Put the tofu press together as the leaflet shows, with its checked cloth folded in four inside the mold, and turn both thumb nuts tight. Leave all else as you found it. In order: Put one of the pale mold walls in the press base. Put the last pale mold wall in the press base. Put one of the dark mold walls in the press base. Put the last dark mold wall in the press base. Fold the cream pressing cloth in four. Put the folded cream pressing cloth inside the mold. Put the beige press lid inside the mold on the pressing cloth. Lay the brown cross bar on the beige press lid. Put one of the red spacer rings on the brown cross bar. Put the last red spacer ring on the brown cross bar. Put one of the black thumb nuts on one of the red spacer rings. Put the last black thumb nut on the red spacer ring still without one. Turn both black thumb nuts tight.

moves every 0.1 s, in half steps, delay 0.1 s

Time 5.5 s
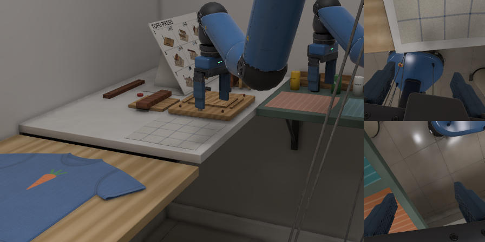C518 R605595617500600500432500426094e624560543 L520595576500600500567500574094e541553501

hold
R497498520502512500500
R492496549504530501500
R487496573506550503500
R481496588507568505500
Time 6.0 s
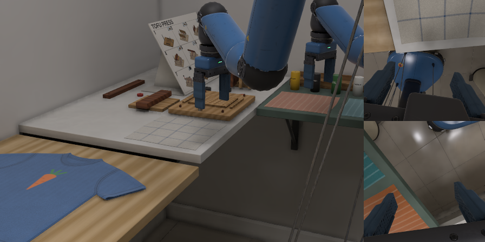C518 R604594624500600502421501438094e622560547 L520595576500600500567500574094e541553501

R476496589507576505500
R475496583505580507500
R474496577503580507500
R472498575501580506500
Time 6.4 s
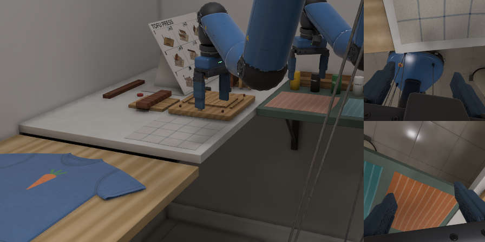C518 R599594643498600507400499493094e619559563 L520595576500600500567500574094e541553501

R472502579499578506500
R471506585495578503500
R474512577490564500500
R479520559490542500500
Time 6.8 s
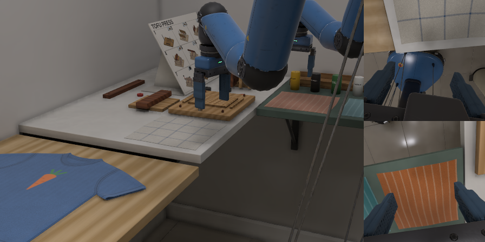C518 R593595661499600505413497550094e614553580 L520595576500600500567500574094e541553501

R487518534494522499500
R494506511498508500500
hold
hold
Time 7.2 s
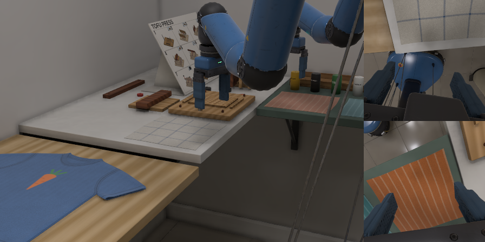C518 R590598668500600500422500562094e611548591 L520595576500600500567500574094e541553501

hold
hold
B500499500
B502494503
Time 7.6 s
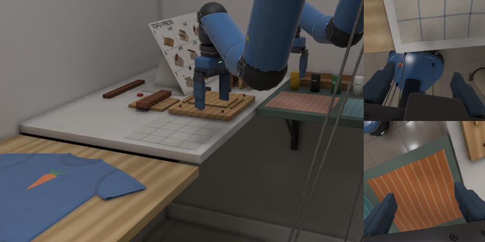C518 R590598668500600500422500562094e611548591 L520595576500600500567500574094e541553501

B504485507
B507475512
B509466516
B511457520
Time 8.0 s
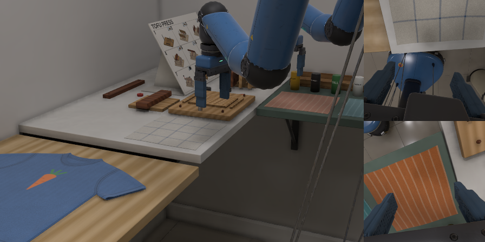C518 R589597674500600501420499560094e612548597 L521595580500600500565500576094e543553505

B514450523
B516446526
B516442528
B517440529
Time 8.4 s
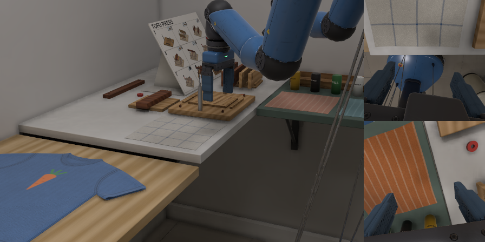C518 R586598695500600500416500554094e614548617 L525595596500600500560500580094e552553521

B517440529
B517441529
B516443527
B515448525
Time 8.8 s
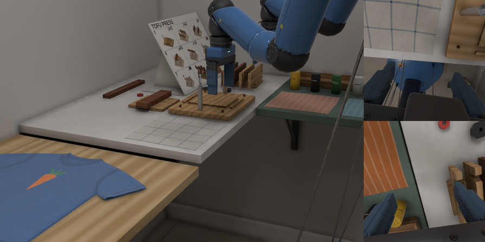C518 R580598718500600500411500546094e615548643 L529595614500600500552500585094e562553542

B513454522
B510461519
L499498494 B508470515
B505480510
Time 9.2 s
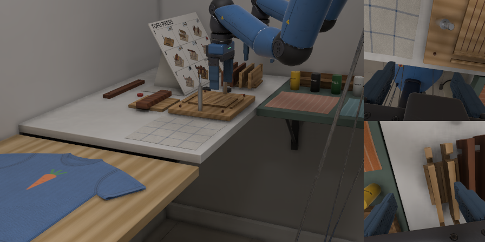C518 R575598734500600500408500540094e614548663 L530595628500600500546500589094e569553558

B503489505
hold
hold
hold
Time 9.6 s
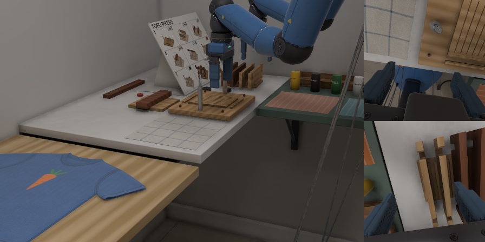C518 R573598738500600500408500539094e614548669 L530595630500600500545500589094e570553563

hold
hold
hold
R507502507500500500460 L512490472507498505500
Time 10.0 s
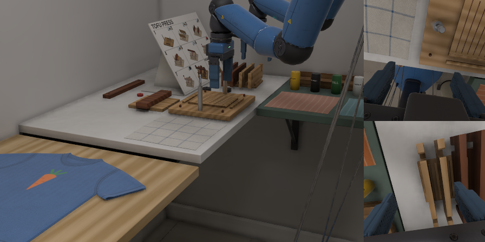C518 R573598737500600500408500539094e614548669 L530595630500600500545500589094e570553563

R510502512500500500460 L526480437517498511500
R509498507500500500460 L536476410526496516500
R504496499500500500460 L544474399532496519500
R502496498502500500460 L540480413526496516500
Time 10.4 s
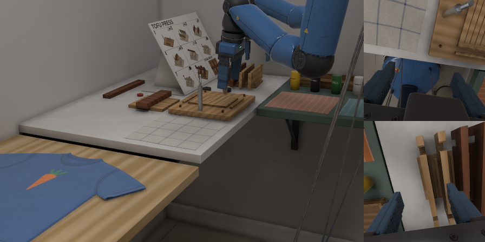C518 R575598739500600500408500539064e614548670 L536591616491598515544491590094e579559547

R500498500502500500468 L528490437515496510500
R500502502 L513498470507498505500
L503502494502500502500
hold
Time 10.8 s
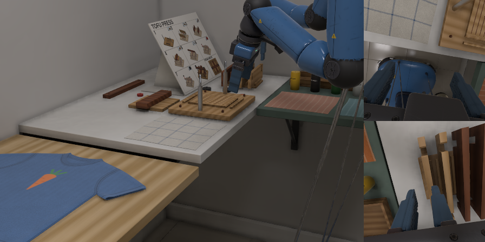C518 R575598739500600501408499539025e614548669 L541589604484595525543484589094e592560527

hold
hold
hold
hold
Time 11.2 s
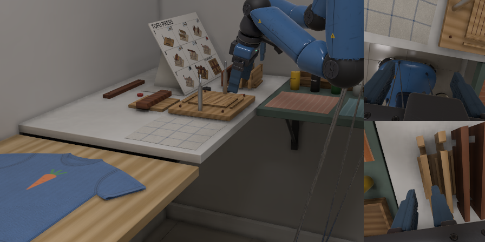C518 R575598739500600500408500539025e614548670 L541589604484596525543484589094e592560527

hold
L500500500
hold
L500500498
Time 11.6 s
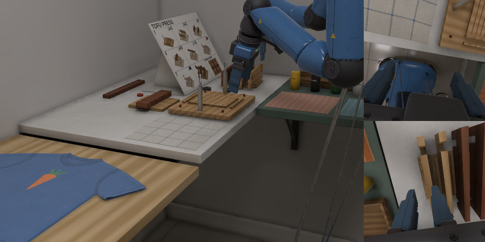C518 R575598739500600500408500539025e614548669 L541589604484596525543485589094e592560527

hold
hold
R492522499
R486544500
